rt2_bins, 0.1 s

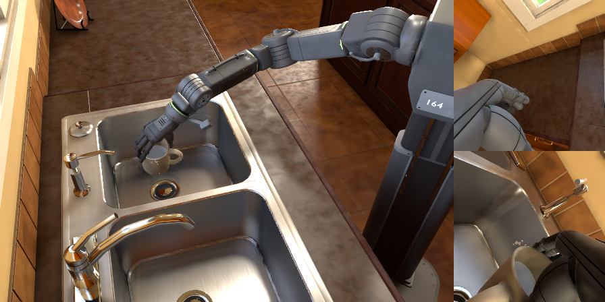R 378 -673 171, 5 -25 -97, 91 -39 14, 77, tips 12 -4 105, 19 88 104, 3 82 106, -10 80 103, -23 81 89. L 538 -13 587, 0 0 -100, -100 0 0, 81, tips 13 10 103, 18 -89 104, 3 -90 105, -11 -90 102, -24 -88 86. Camera 1004 -115 943, -64 -35 -68, -48 88 0

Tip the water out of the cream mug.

0 121 120 119 123 130 127 60 128 128 128 128 128 128 128 128 128 128 129 128 128 128 128 128 128 128 128 128 128 0 128 128 128 128 128 128 128 128 128 128 128 128 128 128 128
